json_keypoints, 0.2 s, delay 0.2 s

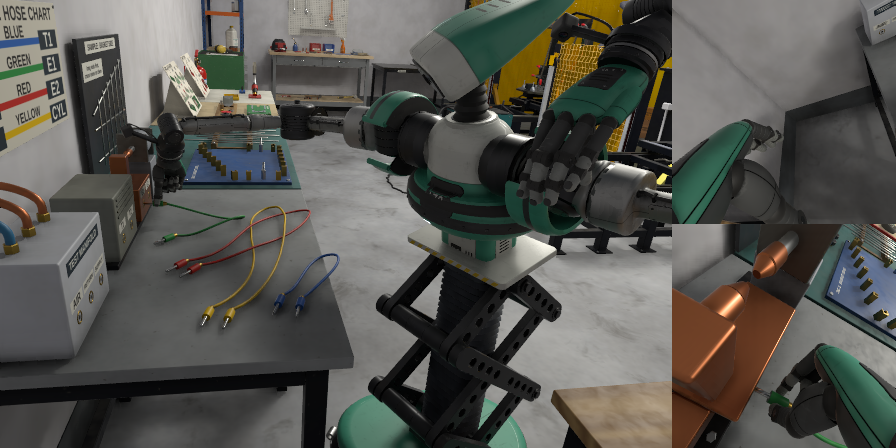R 517 -634 57, 27 10 -96, -43 -88 -21, 4, tips 16 32 124, 16 57 126, 6 45 63, -10 43 56, -22 42 51. L 338 351 362, 0 0 -100, -100 0 0, 96, tips 15 12 123, 21 -106 124, 4 -106 125, -13 -107 122, -28 -104 102. Base. Camera 880 645 520, -56 -74 -38, -81 58 5
{"right": {"points": [484.9, -645.4, 171.7, 521.8, -623.1, 59.1, 511.7, -643.9, 54.2], "thumb": [16.2, 32.0, 124.3], "index": [15.9, 56.7, 125.9], "middle": [6.4, 44.5, 62.9], "ring": [-9.8, 43.1, 56.1], "little": [-21.7, 41.8, 51.2]}, "left": {"points": [338.4, 351.1, 482.0, 280.3, 351.0, 362.1, 396.3, 351.2, 361.9], "thumb": [15.0, 12.0, 123.1], "index": [21.1, -105.7, 124.2], "middle": [4.0, -106.2, 125.3], "ring": [-12.6, -106.9, 121.5], "little": [-28.1, -104.4, 102.2]}, "base": [0.0, 0.0, 0.000]}

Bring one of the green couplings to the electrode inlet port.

{"right": {"points": [487.7, -646.9, 171.7, 523.7, -626.1, 58.7, 515.1, -643.7, 54.5], "thumb": [17.5, 48.7, 118.6], "index": [18.8, 39.9, 120.1], "middle": [6.3, 44.6, 62.8], "ring": [-9.9, 43.3, 55.8], "little": [-21.4, 41.7, 51.2]}, "left": {"points": [338.3, 351.1, 482.4, 280.3, 351.1, 362.5, 396.3, 351.2, 362.4]}, "base": [0.0, -0.1, 0.000]}
